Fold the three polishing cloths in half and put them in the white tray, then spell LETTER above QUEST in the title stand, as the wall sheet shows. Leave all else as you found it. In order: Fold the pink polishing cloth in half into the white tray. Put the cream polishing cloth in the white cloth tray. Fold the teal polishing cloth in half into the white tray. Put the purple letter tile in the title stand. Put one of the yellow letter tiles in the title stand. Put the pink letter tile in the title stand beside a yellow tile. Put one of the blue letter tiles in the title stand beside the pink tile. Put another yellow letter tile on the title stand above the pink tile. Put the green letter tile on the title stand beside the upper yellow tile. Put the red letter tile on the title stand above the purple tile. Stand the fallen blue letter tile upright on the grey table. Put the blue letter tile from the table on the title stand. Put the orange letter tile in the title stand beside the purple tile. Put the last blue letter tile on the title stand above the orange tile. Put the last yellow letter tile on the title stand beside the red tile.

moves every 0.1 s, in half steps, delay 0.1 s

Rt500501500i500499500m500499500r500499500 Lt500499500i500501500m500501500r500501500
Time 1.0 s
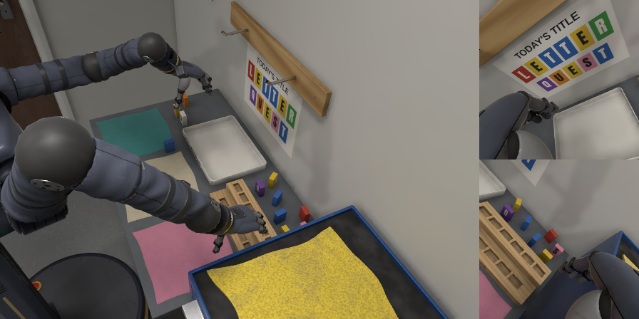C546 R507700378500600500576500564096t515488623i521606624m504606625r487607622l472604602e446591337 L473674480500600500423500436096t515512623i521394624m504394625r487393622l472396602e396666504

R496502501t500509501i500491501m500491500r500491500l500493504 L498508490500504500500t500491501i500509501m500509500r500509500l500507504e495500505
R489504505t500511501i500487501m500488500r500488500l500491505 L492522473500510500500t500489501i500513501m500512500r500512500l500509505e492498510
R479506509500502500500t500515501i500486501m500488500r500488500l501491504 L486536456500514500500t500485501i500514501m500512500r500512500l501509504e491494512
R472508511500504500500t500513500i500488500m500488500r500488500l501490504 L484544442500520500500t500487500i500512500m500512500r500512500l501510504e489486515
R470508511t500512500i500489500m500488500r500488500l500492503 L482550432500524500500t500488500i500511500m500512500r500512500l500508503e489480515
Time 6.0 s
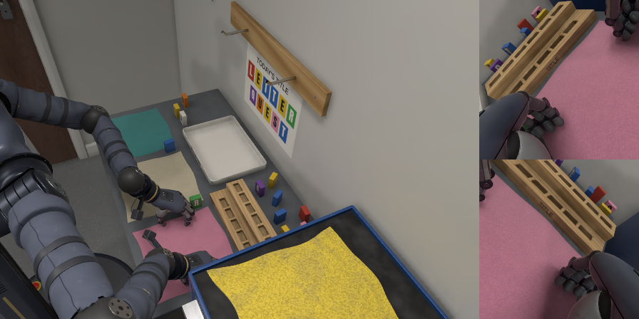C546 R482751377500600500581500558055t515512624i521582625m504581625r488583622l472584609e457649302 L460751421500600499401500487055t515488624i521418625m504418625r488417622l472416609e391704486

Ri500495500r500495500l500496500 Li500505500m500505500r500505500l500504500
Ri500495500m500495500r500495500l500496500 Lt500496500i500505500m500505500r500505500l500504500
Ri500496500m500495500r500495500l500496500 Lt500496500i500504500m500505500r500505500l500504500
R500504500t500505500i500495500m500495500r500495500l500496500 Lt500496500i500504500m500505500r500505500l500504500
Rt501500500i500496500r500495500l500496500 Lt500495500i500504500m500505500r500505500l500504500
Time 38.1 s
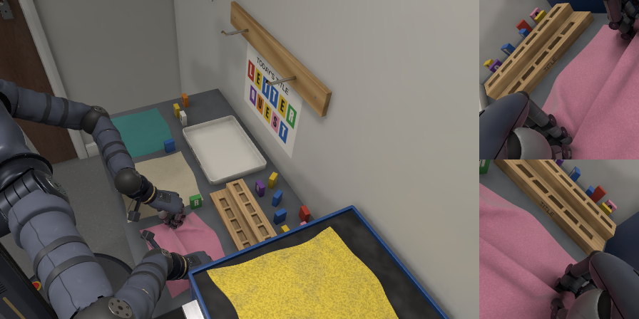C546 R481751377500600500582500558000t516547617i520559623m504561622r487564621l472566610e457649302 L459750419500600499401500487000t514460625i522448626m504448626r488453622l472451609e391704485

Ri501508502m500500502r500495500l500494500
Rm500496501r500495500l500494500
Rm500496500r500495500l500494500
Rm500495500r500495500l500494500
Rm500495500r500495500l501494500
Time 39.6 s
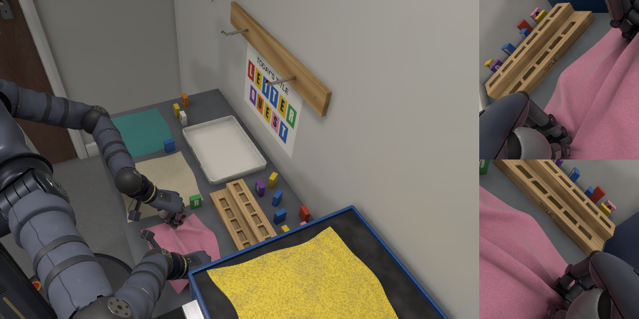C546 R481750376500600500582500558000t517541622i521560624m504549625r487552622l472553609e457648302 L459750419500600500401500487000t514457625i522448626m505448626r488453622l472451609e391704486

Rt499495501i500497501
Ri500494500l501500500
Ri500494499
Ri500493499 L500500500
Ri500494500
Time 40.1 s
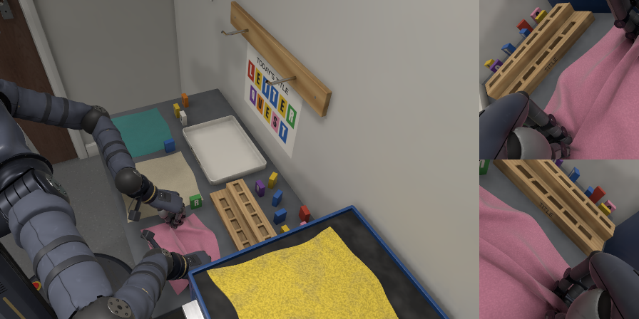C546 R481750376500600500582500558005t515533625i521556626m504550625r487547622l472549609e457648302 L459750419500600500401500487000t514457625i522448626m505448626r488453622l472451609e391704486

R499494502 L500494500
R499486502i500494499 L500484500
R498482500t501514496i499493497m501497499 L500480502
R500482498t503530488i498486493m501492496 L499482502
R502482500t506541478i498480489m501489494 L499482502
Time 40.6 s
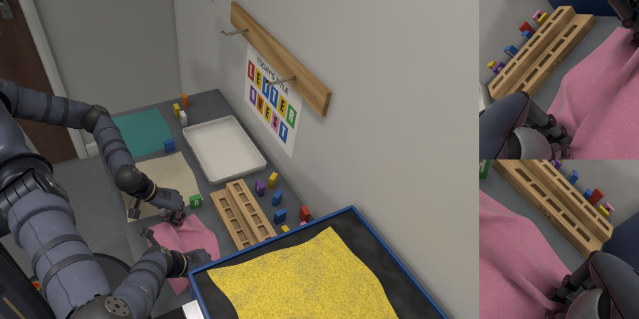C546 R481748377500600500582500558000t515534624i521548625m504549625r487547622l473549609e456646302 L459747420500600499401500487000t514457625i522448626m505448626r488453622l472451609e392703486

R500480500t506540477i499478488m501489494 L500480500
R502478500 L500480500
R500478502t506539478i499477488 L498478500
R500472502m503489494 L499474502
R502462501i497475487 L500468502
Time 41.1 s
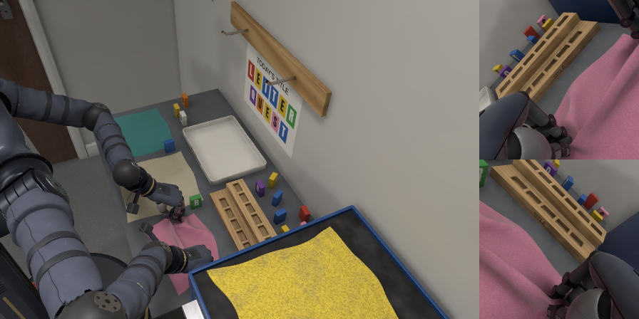C546 R481742377500600500582500558000t515540623i522551626m502547624r487547622l473549609e454642301 L459742420500600499401500487000t514457625i522448626m505448626r488453622l472451609e393702487

R502460500t506538478 L502462501
R502460500i497474487 L502458500e515476503
R502460501 L502458500
R502460501m503488494 L502460501e516470507
R500462502 L500462502e519456512
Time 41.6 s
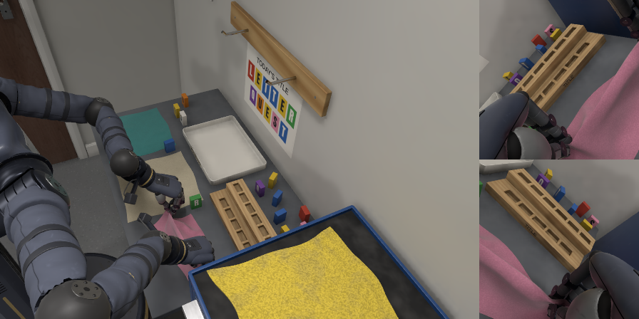C546 R482731377500600500582500558000t515540623i522552626m503547625r487547622l473549609e450632301 L459731420500600500401500487000t514457625i522448626m505448626r488453622l472451609e396697487

R500462502t506538478i496473486 L500460502e520448514
R500462500 L500460502e519446512
R500462498 L500462502e517444512
R501468498 L500468502e512454509
R502478500 L500478500e509468504
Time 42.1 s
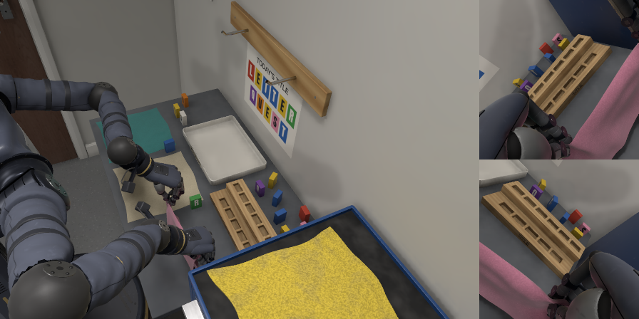C546 R482721377500600500582500558000t516541623i522552626m503547625r487547622l473549609e445621303 L460721420500600500401500487000t514457625i522448626m505448626r488453622l472451609e401683491

R500488500 L500488500e505482503
L500496500
hold
hold
hold
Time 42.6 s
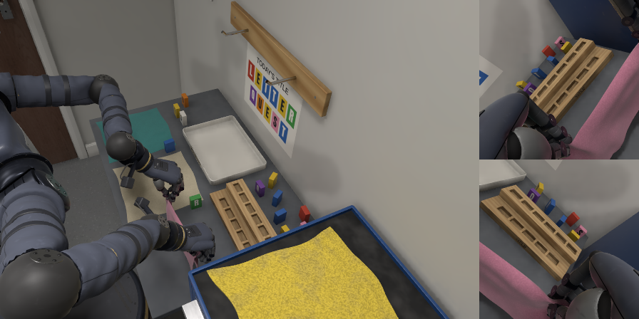C546 R482717377500600500582500558000t516541623i522552626m503547625r487547622l473549609e443618304 L460718420500600500401500487000t514457625i522448626m505448626r488453622l472451609e402678491

hold
hold
hold
hold
hold
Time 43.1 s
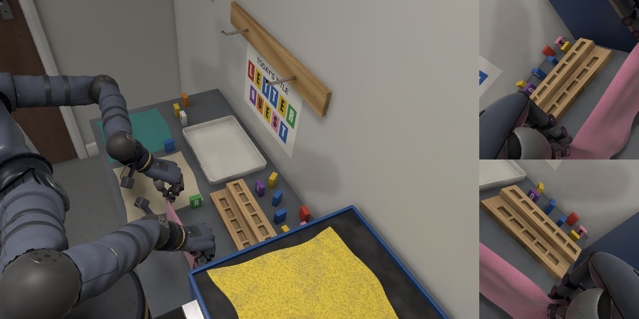C546 R482717377500600500582500558000t516541623i522552626m503547625r487547622l473549609e443618304 L460718420500600500401500487000t514457625i522448626m505448626r488453622l472451609e402678491

hold
hold
hold
hold
hold
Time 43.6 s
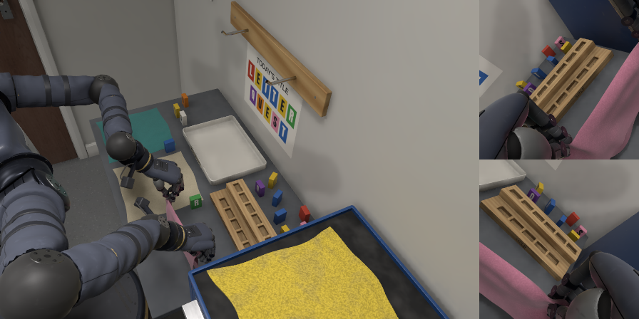C546 R482717377500600500582500558000t516541623i522552626m503547625r487547622l473549609e443618304 L460718420500600500401500487000t514457625i522448626m505448626r488453622l472451609e402678491

hold
hold
hold
hold
hold
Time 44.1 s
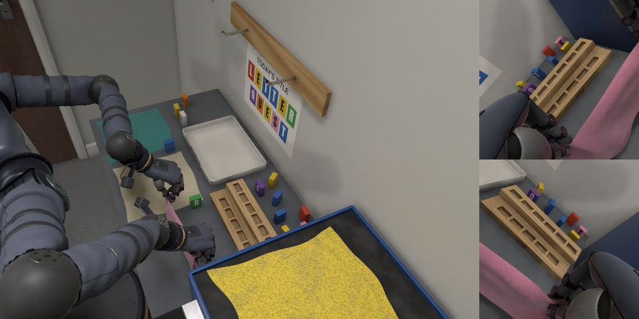C546 R482717377500600500582500558000t516541623i522552626m503547625r487547622l473549609e443618304 L460718420500600500401500487000t514457625i522447626m505448626r488453622l472451609e402678491

hold
Re495516487
Re491528478
Re491530478
Re491528479
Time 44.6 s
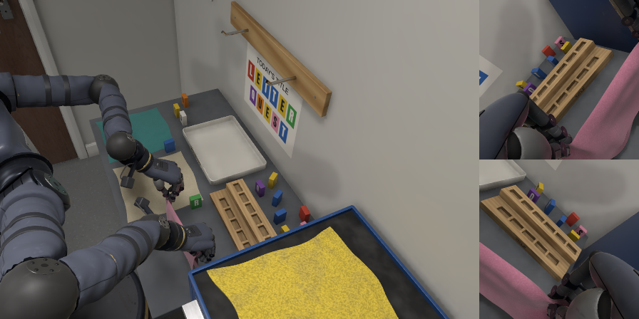C546 R482717377500600500582500558000t516541623i522552626m503547625r487547622l473549609e442623300 L460718420500600499401500487000t514457625i522447626m505448626r488453622l472451609e402678491

R503490503e493516487 L501492504
R504476509e494496499 L504478509e502478508
R507464519 L507466521e502454518
R506456527 L507458531e497456523
R509460537 L508460541501500498500e487484526
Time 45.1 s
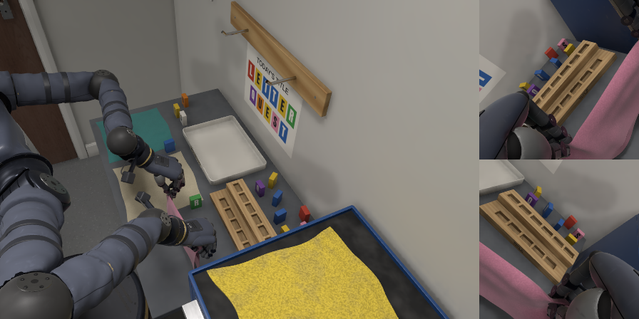C546 R483713379500600500582500558000t516541623i522552626m503547625r487547622l473549609e441623299 L461713422500600500401500487000t514457625i522447626m505448626r488453622l472451609e402673493

R509472545501500498500 L508472550e481496531
R509484555503500495500 L509484555501500498500
R508494562503500495500 L508492562503500495500
R509498564503498495500 L505498565503500495500
R505500565503498495500 L504500563503500495500
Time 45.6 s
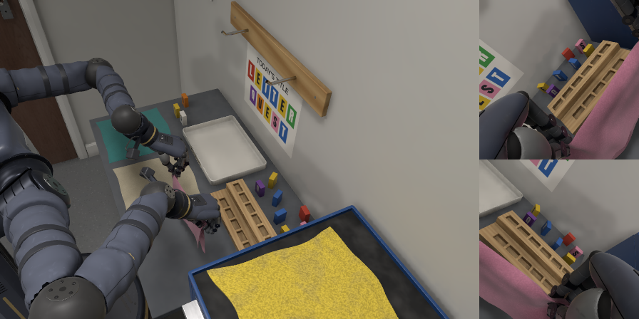C546 R485706393503600501581497558000t516541623i522552626m503547625r487547622l473549609e451634301 L463706436503600501401503487000t514457625i522447626m505448626r488453622l472451609e397670502

R504498563503500493500 L504500563503500495500
R506498562503500493500 L506500562503500495500
R505500565503500495500e542650574 L506500562503498495500
R501500566503500495500 L504498563503498495500
R501496567503500493500 L502498563503500493500
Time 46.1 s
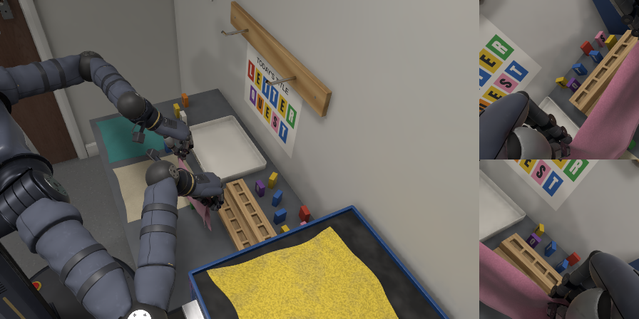C546 R487706410507600504581492558000t516541623i522552626m503547625r487547622l473549609e467675314 L465706454507600504401508487000t514457625i522448626m505448626r488453622l472451609e387671513

R502494569 L502500563503500493500e460496532
R504496569501498496500 L503500565503500495500
R507498564503498493500 L503498565503500495500
R506498562504500493500 L502498563503500495500
R504498563503500495500 L503498565503498495500
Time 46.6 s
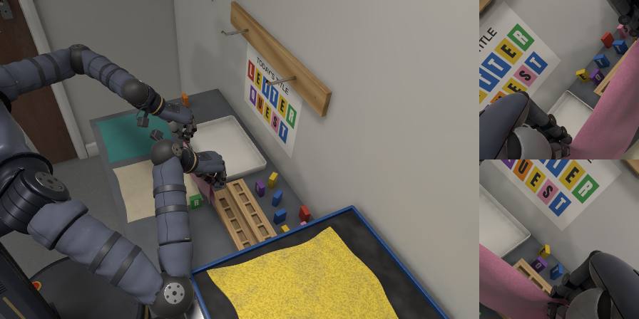C546 R489705429512599506580487559000t516541623i522552626m503547625r487547622l473549609e474692338 L466706472513599506402513487000t514457625i522448626m505449626r488453622l472451609e376670521

R507504496498502500500 L501504487500500502500 B500500500
L499504461499500504500
Lm500514492
hold
hold
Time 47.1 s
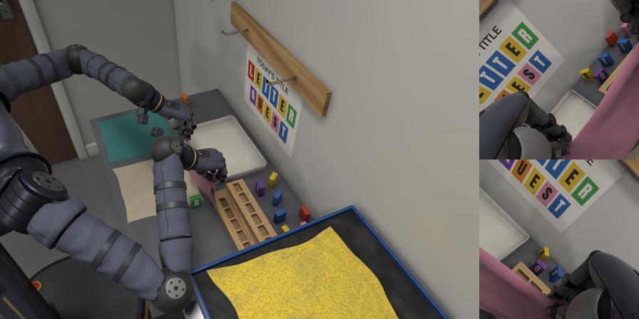C546 R489705430513599505580486558000t516541623i522553626m503547626r487547622l473549609e474692339 L466706473513599506402514487000t515455624i522445627m504448626r488453622l472451609e375671521

Lt507460475i496529486
hold
hold
hold
hold
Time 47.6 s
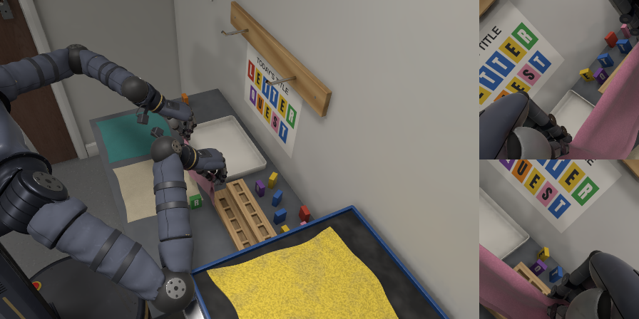C546 R489705430513599505580486558000t516541623i522553626m503547626r487547622l473549609e474692339 L466706473513599506402514487000t514455624i522446627m502449626r488453622l472451609e376670521

hold
hold
hold
hold
hold
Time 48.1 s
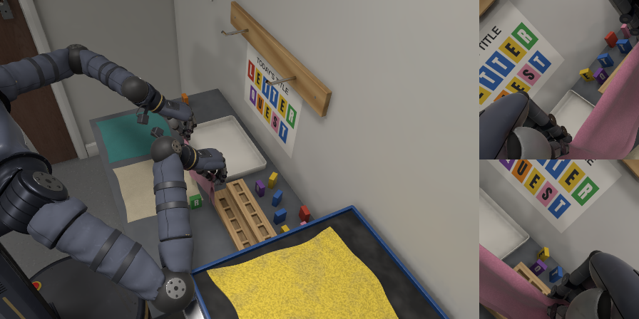C546 R489705430513599505580486558000t516541623i522553626m503547626r487547622l473549609e474692339 L466706473513599506402514487000t514455624i522446627m502449626r488453622l472451609e376670521

hold
hold
hold
hold
Re501492498
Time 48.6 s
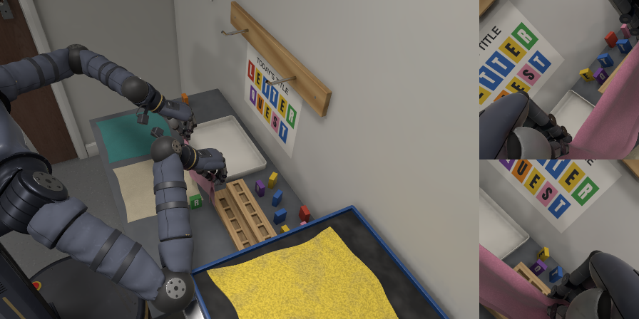C546 R489705430513599505580486558000t516541623i522553626m503547626r487547622l473549609e474692339 L466706473513599506402514487000t514455624i522446627m502449626r488453622l472451609e376670521

Re509468488
R504500499e516448480
Re516444482
R500502502
hold
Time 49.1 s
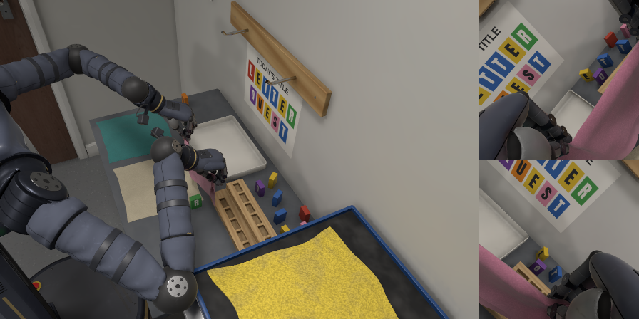C546 R489705429513599505580486558000t516541623i522553626m503547626r487547622l473549609e476687337 L466706473513599506402514487000t514455624i522446627m502449626r488453622l472451609e376670521

hold
hold
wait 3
Re505482495
Re512460489
R502502501
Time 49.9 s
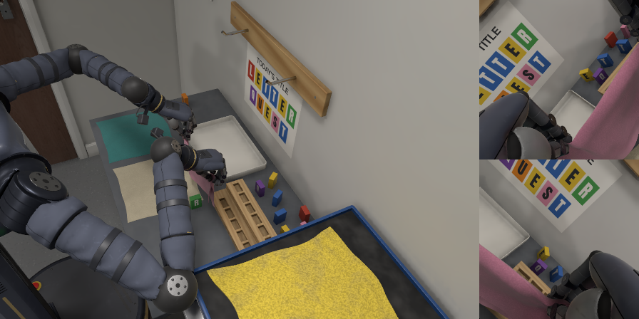C546 R489705430513599505580486558000t516541623i522553626m503547626r487547622l473549609e476686337 L466706473513599506402514487000t514455624i522446627m502449626r488453622l472451609e376670521

R500504502
hold
hold
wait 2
R502494501e500492500 L502494501e500492500
R502480501e500478500 L502480501e500478500
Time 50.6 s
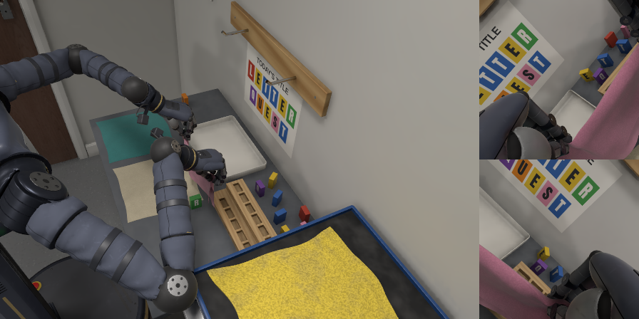C546 R489705430513599505580486558000t516541623i522553626m503547626r487547622l473549609e476686337 L466706473513599506402514487000t514455624i522446627m502449626r488453622l472451609e376670521

R502462501e500462500 L502464501e500464500
R500454500e500456500 L500454500e500456500
R498444499e503454503 L498446499e502452500
R498450499e503458503 L498450499e500456500
R500462500e500460500 L500460500e500460500
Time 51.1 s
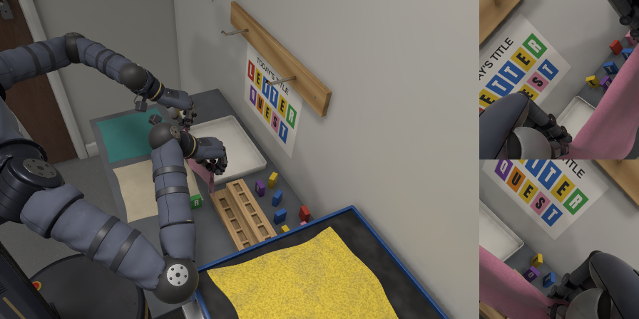C546 R489693430513599505580486558000t516541623i522553626m503547626r487547622l473549609e476677337 L466694473513599506402514487000t514455624i522446627m502449626r488453622l472451609e376660521

R502466501e500460498 L500464502e500462500
R500464500e500462498 L500464502e500462500
R500460498e500462500 L500462500e500462500
R500464498e500464500 L500464500e500464500
R500476500e498468499 L500476500e498472500
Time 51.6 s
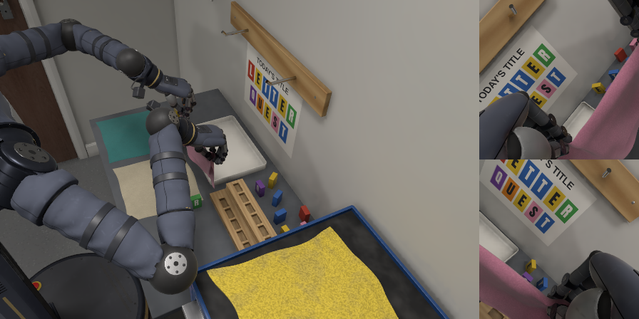C546 R489682430513599505580486558000t516541623i522553626m503547626r487547622l473549609e476666337 L466683473513599506402514487000t514455624i522446627m502449626r488453622l472451609e376649521

R500490500e497480497 Le498484499
R500498500
L498500500
hold
L500496500
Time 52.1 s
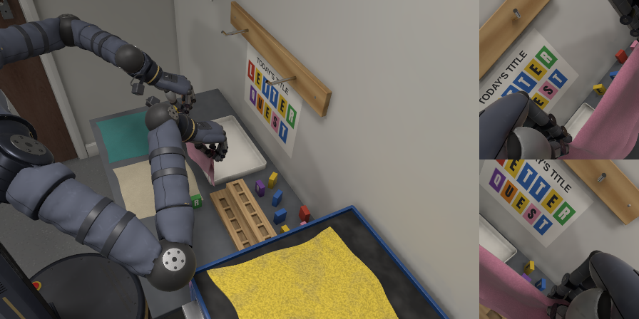C546 R489681430513599505580487558000t516541623i522553626m503547626r487547622l473549609e476661336 L466681473513599506402514487000t514455624i522446627m502449626r488453622l472451609e376646521

hold
hold
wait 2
R493502514 L493500514
R485504530 L486502530501500498500
R478504544501500498500 L480504548
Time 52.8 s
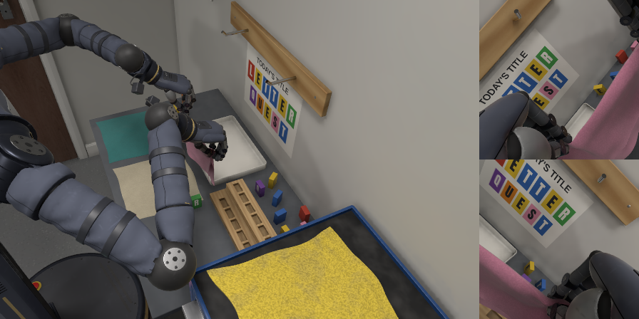C546 R489681431513599506580486558000t516541623i522553626m503547626r487547622l473549609e476662338 L466681474513599507402514487000t514455624i522446627m502449626r488453622l472451609e375645522

R472504556501498496500 L475504561501500498500
R471506558501498496500 L473502562
R472504556503500497500 L472504558501498498500
R474504555503500497500 L474504555501498496500
R472504558 L474504557501500496500e443494520
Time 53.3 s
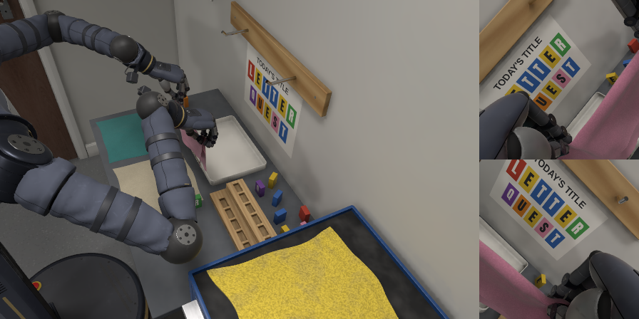C546 R481682445515599507580484558000t516541623i522553626m503547626r487547622l473549609e478669356 L459682489515598508402516487000t514455624i522446627m502449626r488453622l472451609e361646528

R475506559503500495500 L475504559501500498500
R480508556503500495500 L479504558501500498500
R495512548503498495500 L493510551503498495500
R510516541504498493500 L510516543504498493500
R527524535504500493500 L527524537504500493500
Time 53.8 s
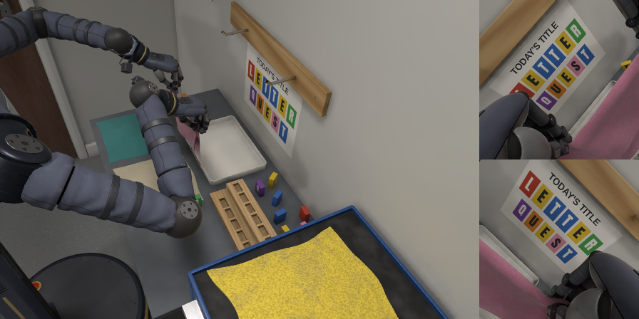C546 R476684461519598509578479559000t516541623i522553626m503547626r487547622l473549609e476673372 L454684505519598510403521486000t514455624i522447627m502449626r488453622l472451609e348646532

R537528535504500493500e499502502 L537528535504500491500
R543530533506498490500 L540532530504498491500
R545528533506498490500 L544532529506498490500
R545532533506500490500 L547532532506500490500
R547534532506500490500 L549532534504500489500
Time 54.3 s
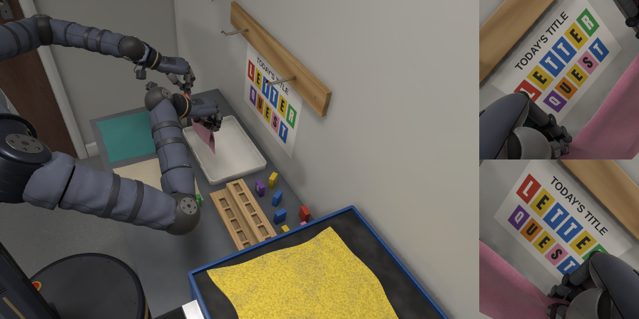C546 R486692471526596513576471558000t516541623i522553626m503547625r487547622l473549609e475674374 L464692515527595514405528486000t514455624i522447627m502449626r488453622l472451609e351651530

R549534532506498490500 L549532532504500489500e528518487
R548534530506498490500 L548530528506498490500
R548532530506500490500e496502511 L548528528506498490500
R546530530506500490500 L547530526506500488500
R546530530506500490500 L546532528506500488500
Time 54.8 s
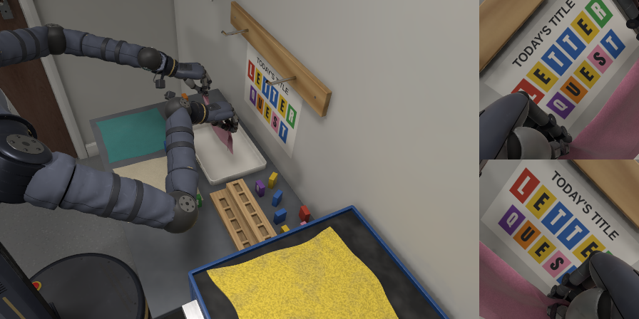C546 R500701480535592518573462557000t516541623i522553626m503547625r487547622l473549609e473676377 L478700524535592518408537487000t514455624i522447627m502449626r488453622l472451609e360657526

R546534528506500490500 L546534528504500491500
R548534528504498491500 L545532526504498491500
R547538526504498491500 L543530527504498491500
R542540523506500490500 L543536525504500491500
R538540520506500492500e489506523 L540542521504500491500
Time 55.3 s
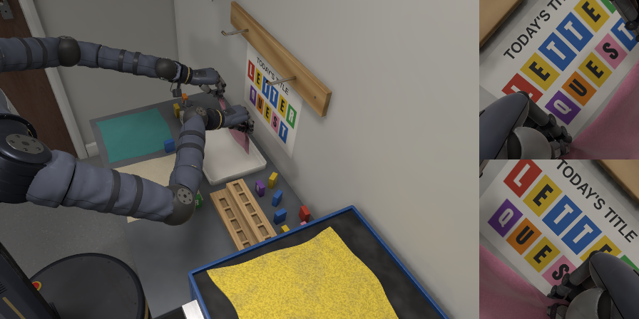C546 R514711490543588522568452556000t516541623i522553626m503547625r487547622l473549609e470678385 L492710533543587522412546489000t514455624i522447627m502449626r488453622l472451609e373664516

R532532515504500493500e492502520 L531536517504500493500
R523520511 L521522511503500495500
R511510504 L512510506
L502502501
hold
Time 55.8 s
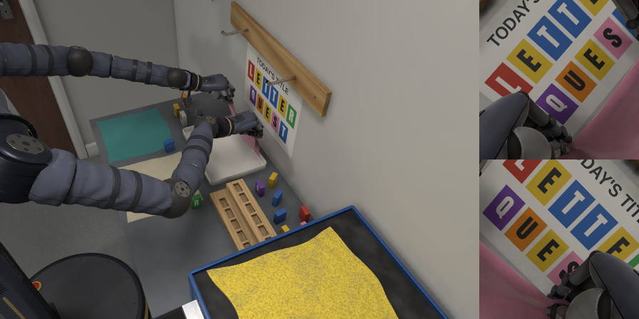C546 R521717493547585524566449554000t516541623i522553626m503547625r487547622l473549609e468679388 L499717536547585524414550490000t514455624i522447627m502449626r488453622l472451609e380666510

hold
R500500500 L500500500
hold
hold
hold
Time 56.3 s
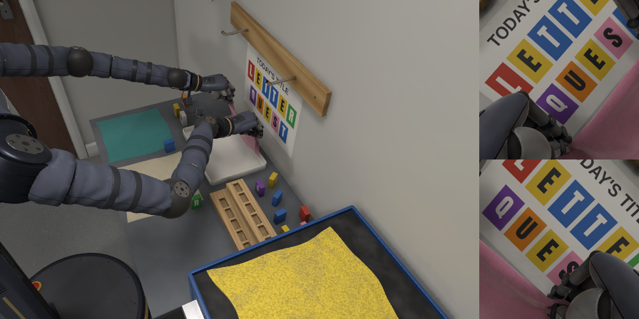C546 R521717493547585524566448554000t516541623i522553626m503547625r487547622l473549609e468679388 L499717536547585524414550490000t514455624i522447627m502449626r488453622l472451609e380666510

hold
hold
hold
hold
hold
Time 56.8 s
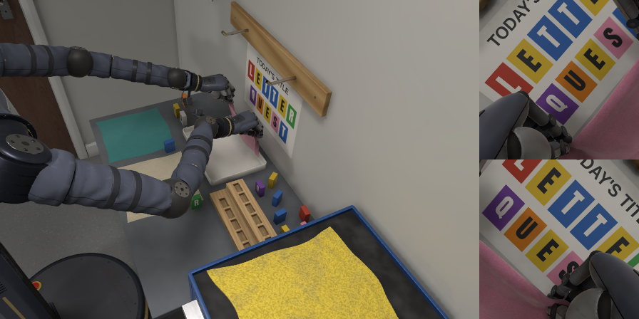C546 R521717493547585524566448554000t516541623i522553626m503547625r487547622l473549609e468679388 L499717536547585524414550490000t514455624i522447627m502449626r488453622l472451609e380666510

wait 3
R500508500501500498500 L500506498501500498500
R500516500 L498516499
R498526499 L495524497
R493530497501500498500 L493526496501500498500
R488530493 L488528493
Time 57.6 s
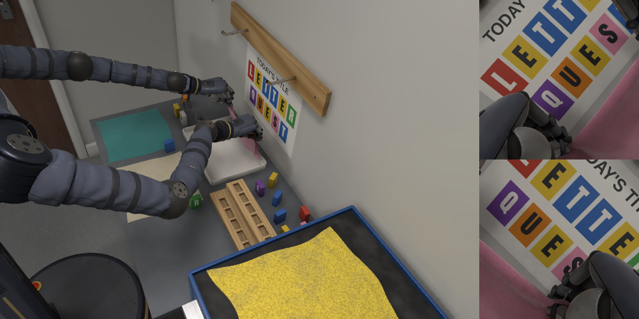C546 R520722493548584525566447554000t516541623i522553626m503547625r487547622l473549609e467680389 L498721536548584525415551491000t514455624i522447627m502449626r488453622l472451609e379669509

R484524492501500498500 L484526493501500498500
R481522490501500498500 L482522492501500496500
R481522488501500498500 L481522488
R481522488 L479520489
R479522489 L479520490501500498500
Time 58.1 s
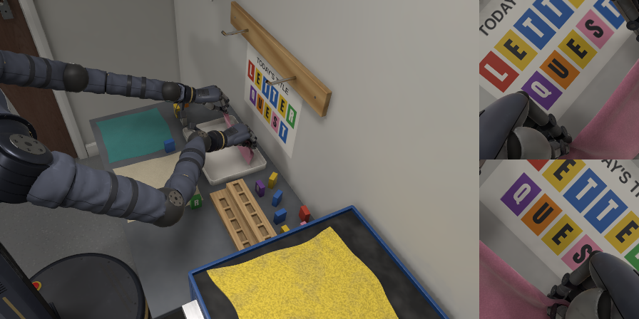C546 R515729490550583526564445553000t516541623i522553626m503547625r487547622l473549609e463686386 L493728533550583525416553491000t514455624i522447627m502449626r488453622l472451609e373679505

R479522489501500498500 L477522491
R479520490e496510491 L477524491
R477520491 L477524491
R479518490 L479524489501500498500
R479522490 L479524489
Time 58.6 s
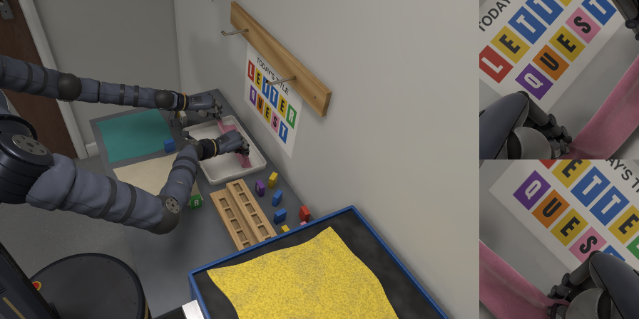C546 R510734487550582526564444553000t516541623i522552626m503547625r487547622l473549609e462688384 L487734531551582526416554492000t514455624i522447627m502449626r488453622l472451609e368686503

R479524489 L478522487
R477522489 L477520489
R479520489 L477520491
R479520489 L477522489
R479520489 L476522487
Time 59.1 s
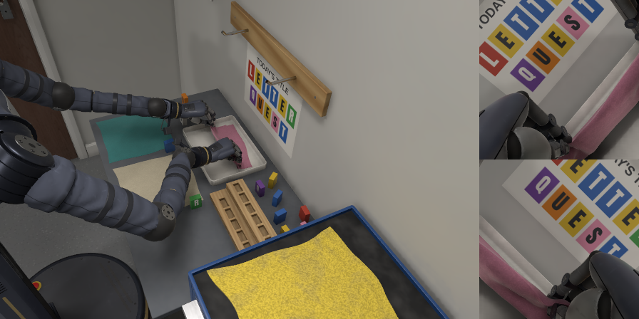C546 R503741484550582526564444553000t516541623i522553626m503547625r487547622l473549609e458693380 L480741527551582526417555492000t514455624i522447627m502449626r488453622l472451609e360693499

R478520487 L476522487
R479518489 L479518489
R481514490 L484514492
R486508493 L488508493
R495504497
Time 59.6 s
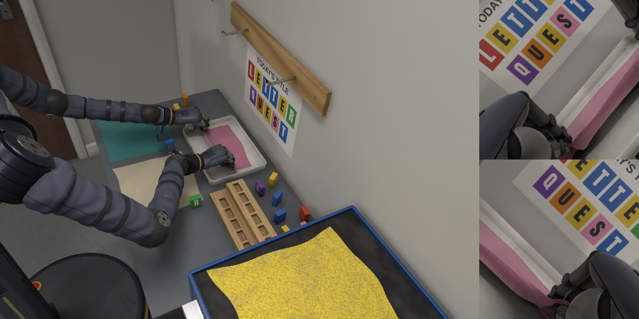C546 R498745481550582526564444553000t516541623i522553626m503547625r487547622l473549609e456695378 L476745524551582526417555492000t514455624i522447627m502449626r488453622l472451609e356697496

hold
hold
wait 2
R495498497 L498498499t507460475m503512493
R493496496t503525487i497484492m501498496r499507501l498506501 L495498497t505474486i497516493m502505496r499493501l498494502
R495496495t500499499i499505499m500514500r499517501l498515502 L493498497t502502498i499494500m501490500r499484501l498484502
